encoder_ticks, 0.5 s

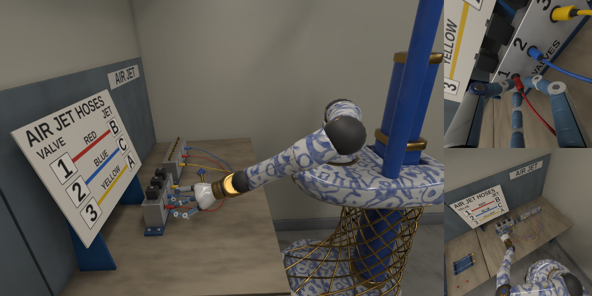R joints -74 79 -56 110 20 -35 -126, 659 203 66, 95 2 -32, -32 -1 -95, 19, tips 0 -14 144, 17 9 146, -18 8 145. Torso joints 510. Base. Camera 448 884 572, 5 -91 -41, -100 -3 -6
1210,2942,1412,3305,2275,1652,613,19,0,-14,144,17,9,146,-18,8,145,510,0,0,2048

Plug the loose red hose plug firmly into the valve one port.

1186,2998,1400,3300,2352,1632,611,27,0,-21,146,20,11,147,-19,11,146,509,0,0,2048
